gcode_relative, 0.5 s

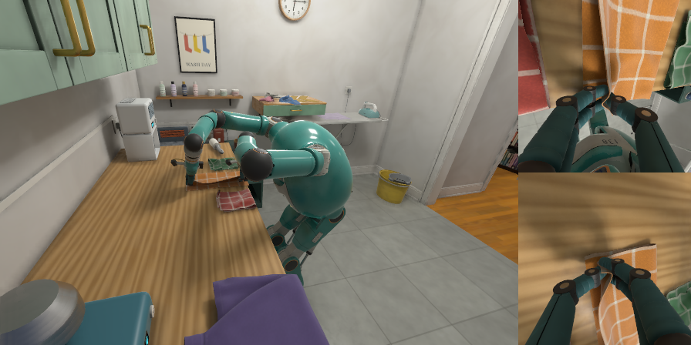R 560 -18 911, 13 -35 -93, -10 -94 34, 0, tips 0 -4 145, 12 0 147, -12 5 146. L 319 -6 912, -1 -38 -93, -4 -92 38, 0, tips 0 6 146, 12 -3 147, -12 -3 147. Base. Camera 553 959 1433, -28 -85 -44, -95 30 3

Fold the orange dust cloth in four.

T1 G91 G1 X0.1 Y21.1 Z5.8 A3.5 B0.1 C0.5 S31.0
T1 M100 (thumb) 0.0 -37.4 10.2
T1 M100 (index) 0.0 38.0 7.9
T1 M100 (middle) 0.0 30.6 6.9
T2 G91 G1 X0.8 Y19.7 Z3.4 A4.5 B-0.1 C0.0 S29.3
T2 M100 (thumb) 0.0 36.5 10.0
T2 M100 (index) 0.0 -33.1 6.9
T2 M100 (middle) 0.0 -34.4 7.5
